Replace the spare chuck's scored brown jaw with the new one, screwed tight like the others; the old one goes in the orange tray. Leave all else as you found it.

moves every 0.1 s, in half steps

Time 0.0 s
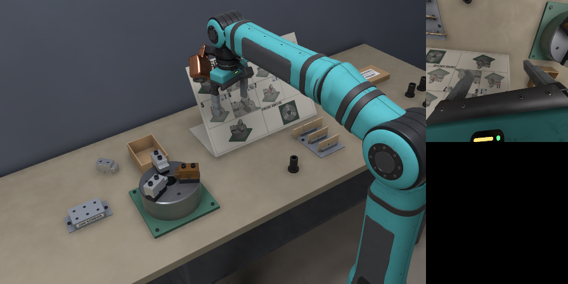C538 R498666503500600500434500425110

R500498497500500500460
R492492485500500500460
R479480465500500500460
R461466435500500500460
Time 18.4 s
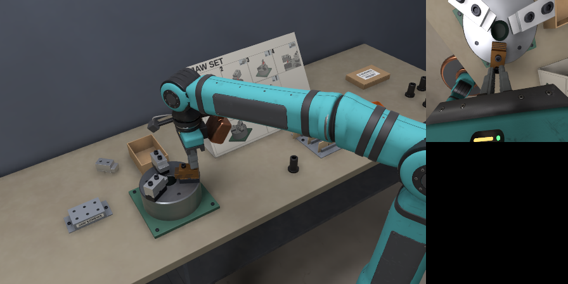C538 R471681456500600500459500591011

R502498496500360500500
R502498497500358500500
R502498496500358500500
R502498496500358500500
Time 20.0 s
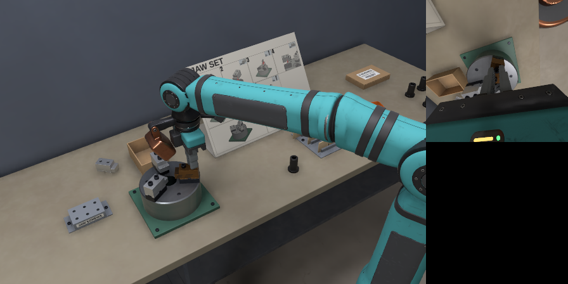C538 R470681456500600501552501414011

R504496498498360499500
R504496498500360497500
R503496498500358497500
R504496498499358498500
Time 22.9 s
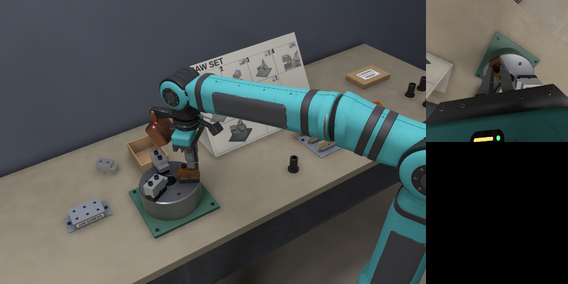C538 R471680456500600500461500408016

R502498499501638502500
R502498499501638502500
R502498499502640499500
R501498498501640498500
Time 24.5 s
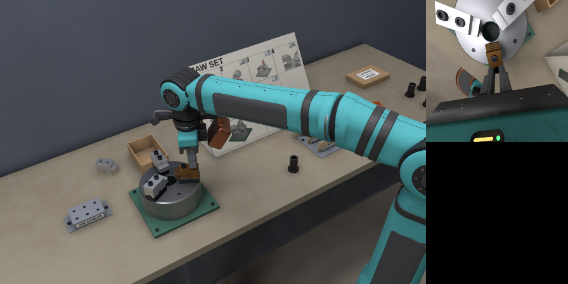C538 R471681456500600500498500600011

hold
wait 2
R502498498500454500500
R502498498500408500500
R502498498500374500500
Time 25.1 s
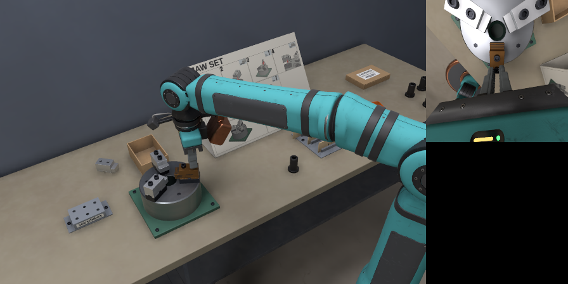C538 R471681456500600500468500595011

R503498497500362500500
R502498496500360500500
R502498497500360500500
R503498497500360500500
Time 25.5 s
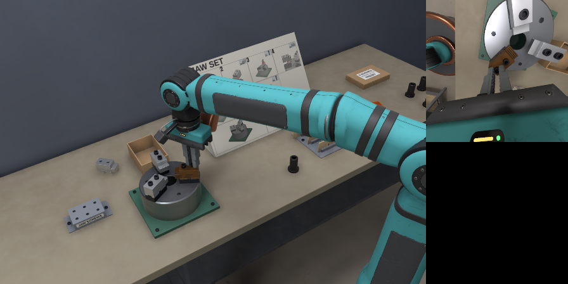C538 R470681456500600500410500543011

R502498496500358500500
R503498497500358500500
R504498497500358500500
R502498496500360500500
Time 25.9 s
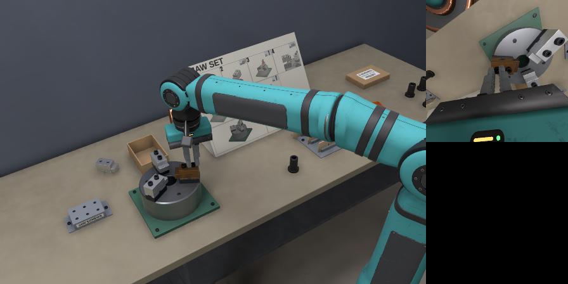C538 R470681456500600500407500463011

R503498497500360500500
R504498497500358500500
R503498497498358499500
R503498497499358498500
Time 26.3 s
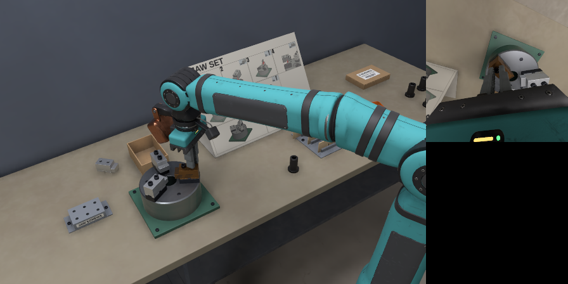C538 R470681456500600500463500407011

R503498496499360498500
R503498497499360498500
R504498498500358498500
R504498497498358500500
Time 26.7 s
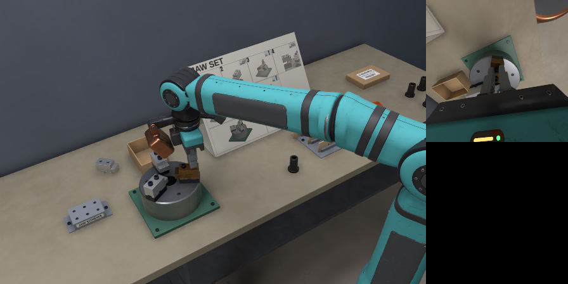C538 R470680456500600501542501409011

R503498497498358499500
R504498498498360499500
R503498497499360499500
R503498498499360498500
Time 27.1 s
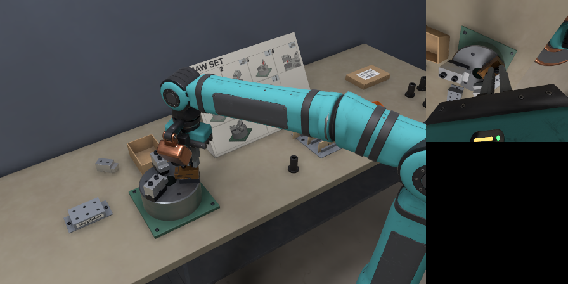C538 R470680456499600500595500468011

R504498498499358498500
R503498497500358498500
R502498498500360498500
R502498498500388498500
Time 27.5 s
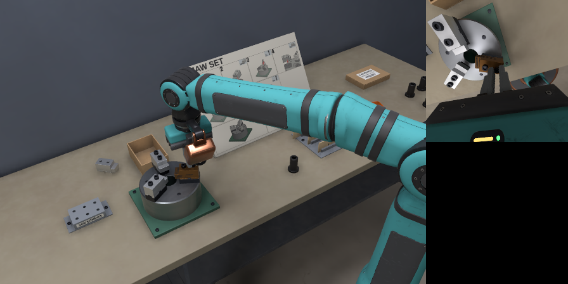C538 R470680456500600500588500547011

R503498499500432500514
R503498499500472500505
R502498497500492500500
R501498498
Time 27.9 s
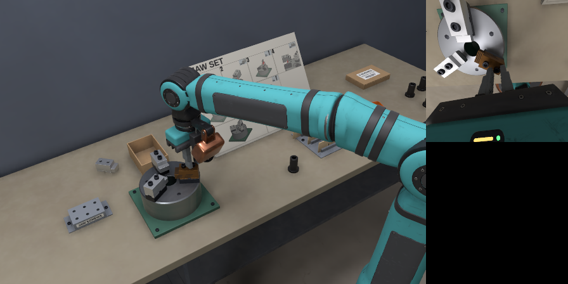C538 R471680456500600500577500564016

hold
R503498500500528500500
R503496500500572500500
R501496498500612500500
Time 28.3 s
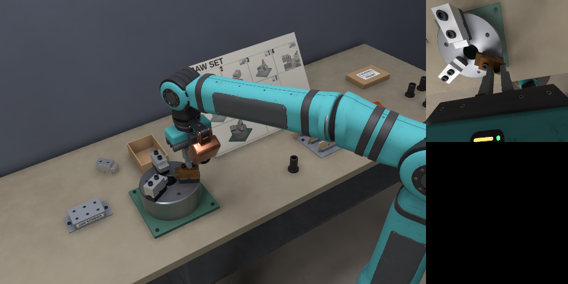C538 R471680456500600500590500545016

R501496498500632500500
R501498498500638500500
R502498498500638500500
R502498500500638500500
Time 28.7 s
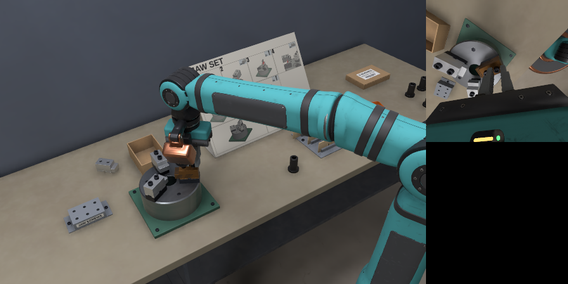C538 R471680456500600500594499467016

R502498500500640502500
R502498499501640502500
R502498499501640502500
R501498498500638500500
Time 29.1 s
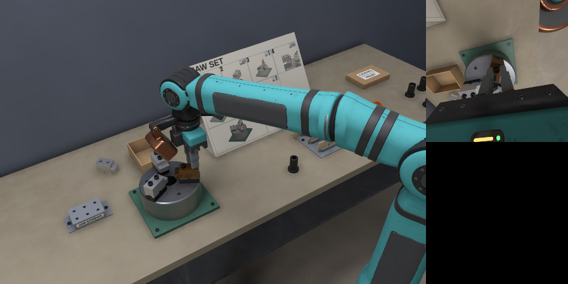C538 R471680456500600500540500409016

R503498499500638500500
R503498499500640500500
R502496498502640500500
R502496498502640500500
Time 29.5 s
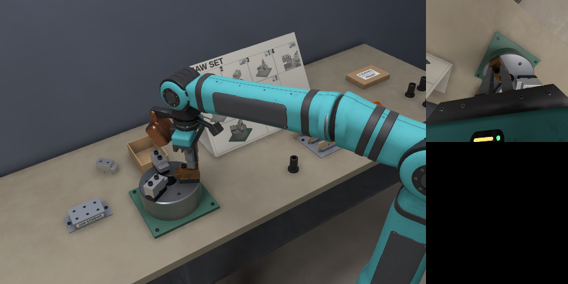C538 R471680456500600500461500408016

R502498499500638500500
R502498499500638500500
R502498499500640500500
R501498498500640500500
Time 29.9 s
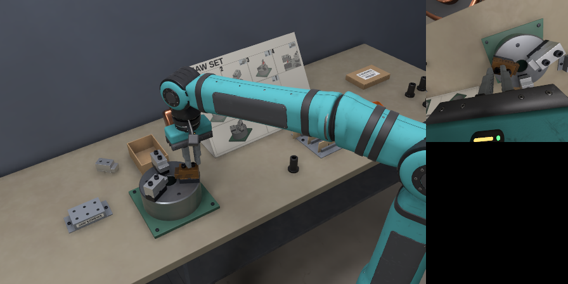C538 R471680456500600500406500465016

R501498498502640501500
R502498501502638501500
R502498500500638500500
R502498500500638500500
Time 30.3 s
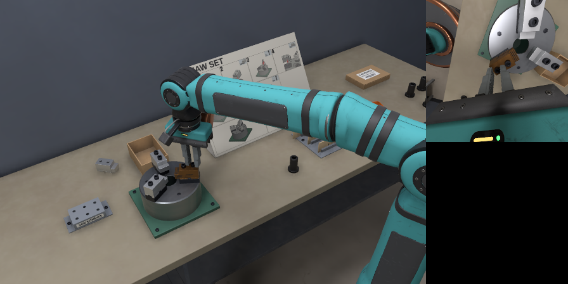C538 R471680456500600500410500544016

R502498499500640500500
R502498499500640500500
R501500499500638500500
R501500498500624500500
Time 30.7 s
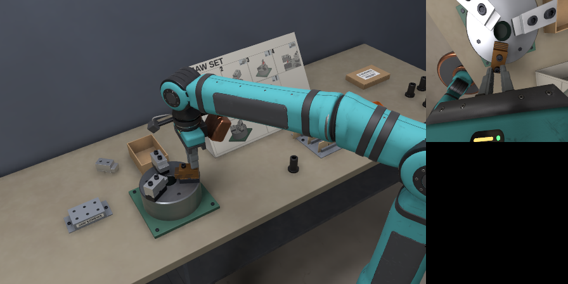C538 R471680456500600500470500595016

R501500498500584500500
R502498498500542500484
hold
hold
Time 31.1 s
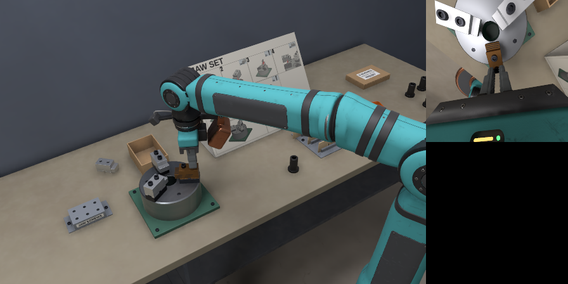C538 R471681456500600500497500600011

R502498498
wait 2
R502498498498454500500
R502498498498410500500
R500498498500374500500
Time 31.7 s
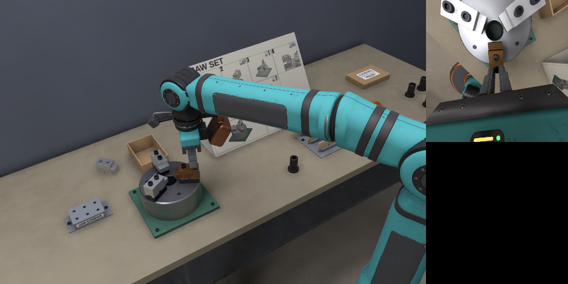C538 R471681456500600500477500597011

R500498498500364500500
R502498496500360500500
R502498497500360500500
R502498496500358500500
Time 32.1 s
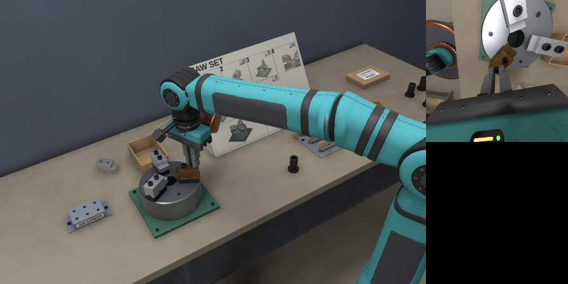C538 R471680456500600500414500552011

R502498496500358500500
R503498497500358500500
R501498496500360500500
R502498496500360500500
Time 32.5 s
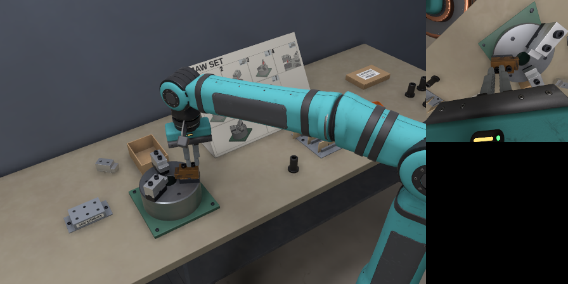C538 R470680456500600500402500482011

R503498497498360499500
R505498496498358499500
R504498495498358499500
R505498496499358498500
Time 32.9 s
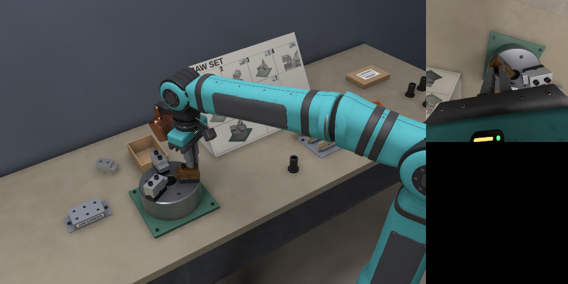C538 R470680456500600501454500411011

R504498495499360498500
R503498497499360498500
R504498498498360498500
R504498499498360498500
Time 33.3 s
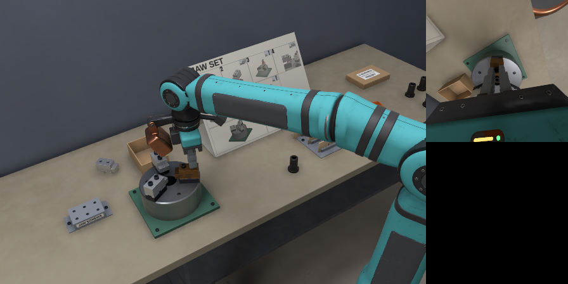C538 R470680456500600501533501406011

R505498498498358499500
R504498498498358499500
R504498498499358499500
R503498498499360498500
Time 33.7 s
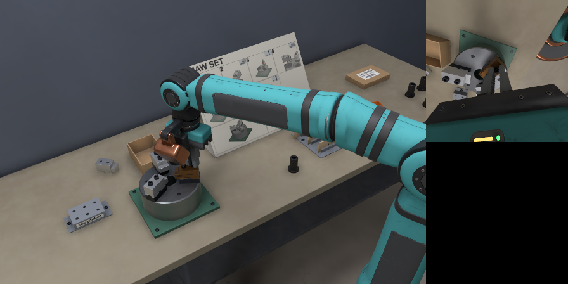C538 R470680456499600500592500460011

R504498498499360498500
R504498499500360498500
R502498498500362498500
R502498498500390500500
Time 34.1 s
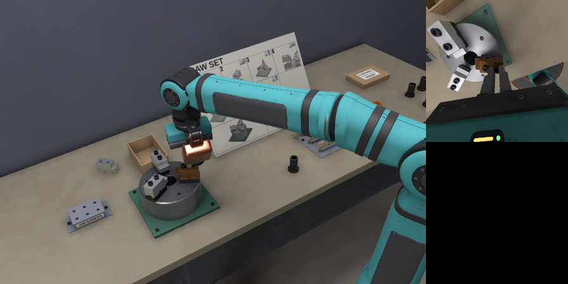C538 R471680456500600500592500539011

R503498499500434500515
R503498499500472500505
hold
R501498498501528498500
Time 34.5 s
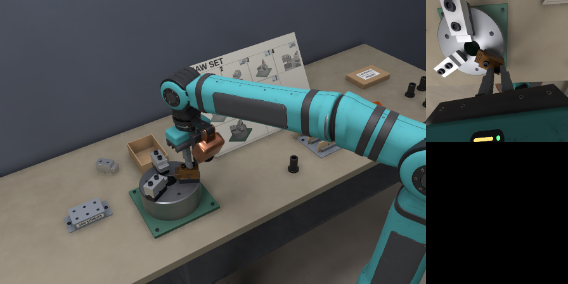C538 R471680456500600499577500564016

R501498498500574500500
R501496498500612500500
R503496499500632500500
R502496501502638501500
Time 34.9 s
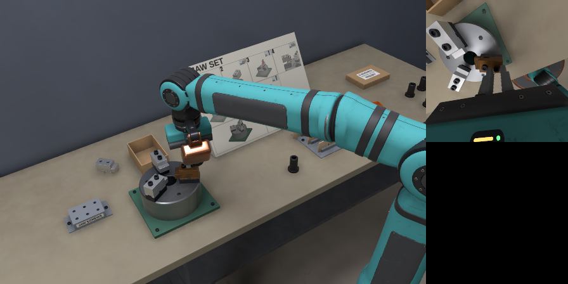C538 R471680455500600500599500517016

R502498502502640500500
R502498498500640502500
R501498498500640502500
R502498499500638500500
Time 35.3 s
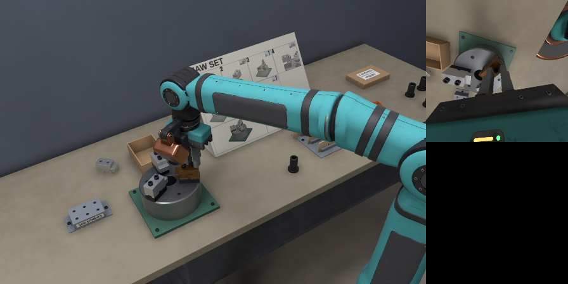C538 R471680456500600500580500440016

R502498499500638500500
R501498498500638500500
R501498498502640501500
R503498499502640501500
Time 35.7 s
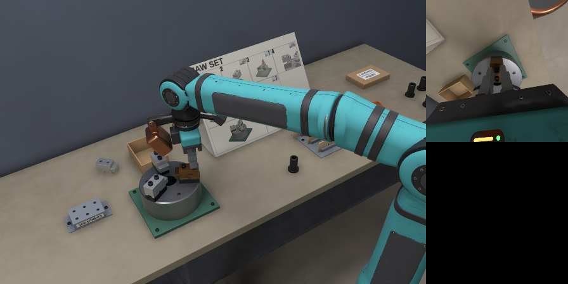C538 R471680456500600500511500401016

R502498498502640500500
R502498500500638502500
R502498499501638502500
R502498499500638500500
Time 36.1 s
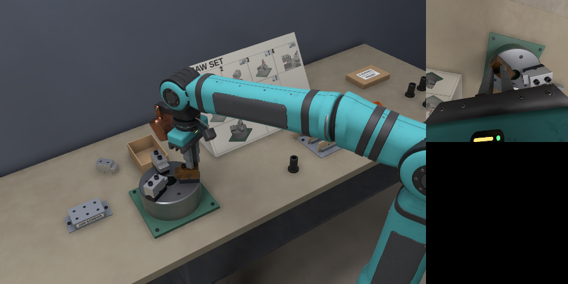C538 R471680456500600500435500424016

R502498499500640500500
R501498498500640500500
R501498498500640500500
R502498499500640500500
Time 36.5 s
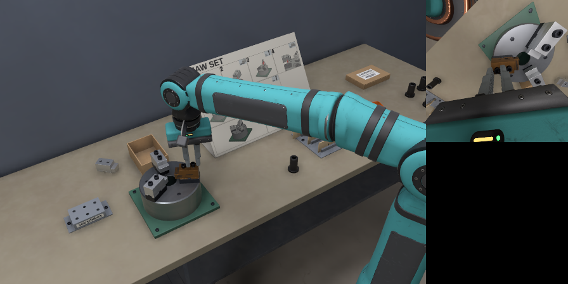C538 R471680456500600500400500495016

R502498500500638500500
R502498500500638500500
R502498499500638500500
R502498499500640500500
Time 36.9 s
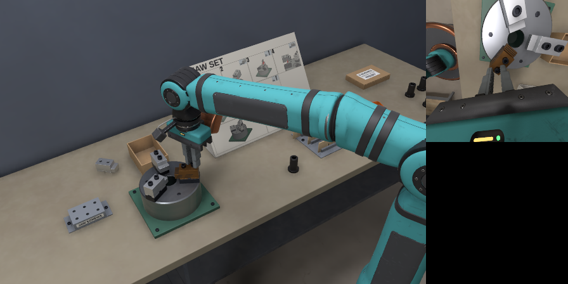C538 R471680456500600500428500569016

R501502499500638500500
R501504498500624500500
R501504498500584500500
R500500498500542500484
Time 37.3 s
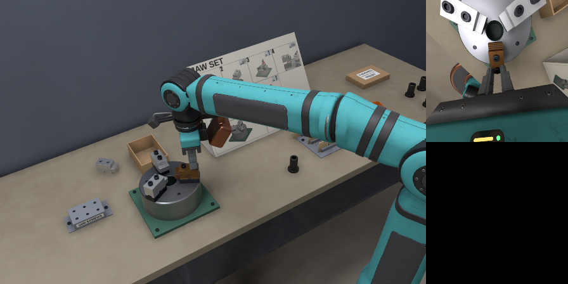C538 R471681456500600500491500600016

hold
R502498498
hold
hold
hold
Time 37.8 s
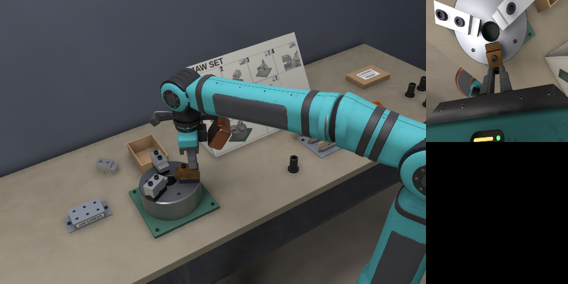C538 R471681456500600500497500600012

R502498498500454500500
R502498498500410498500
R502498498500374498500
R503498497500362500500
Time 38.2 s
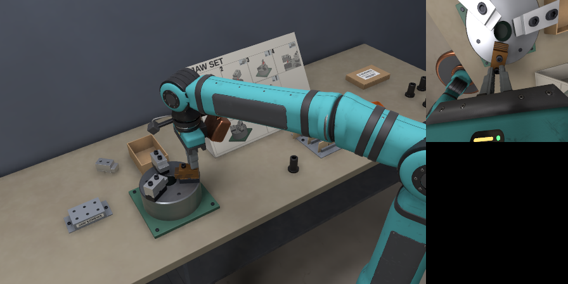C538 R471681456500600500450500587012

R502498496500360500500
R502498497500358500500
R503498497499358499500
R502498496499358498500
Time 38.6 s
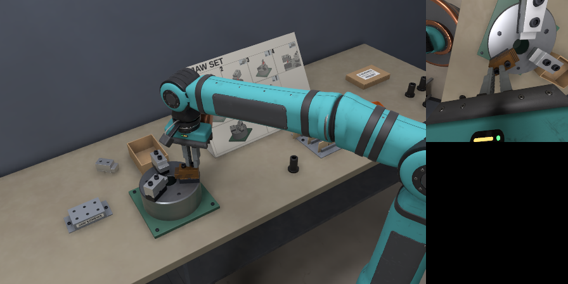C538 R470681456500600500406500533012

R503498497500358500500
R501498496500358500500
R502498496498358500500
R503498497498358499500
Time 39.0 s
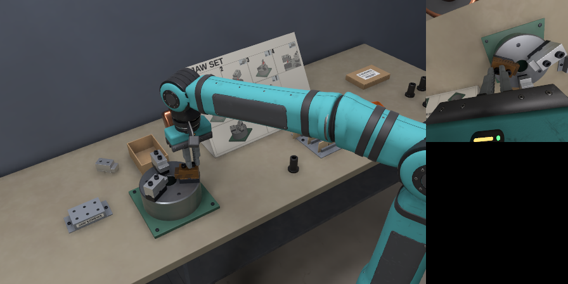C538 R470681456500600501416500445012

R504498497498360499500
R503498497498360499500
R503498497499358498500
R503498496499358498500
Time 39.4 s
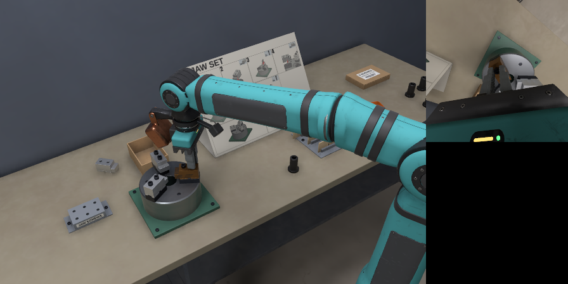C538 R470681456500600500482500402012

R503498497500358500500
R504498498498358500500
R504496497498358500500
R503496497498358499500
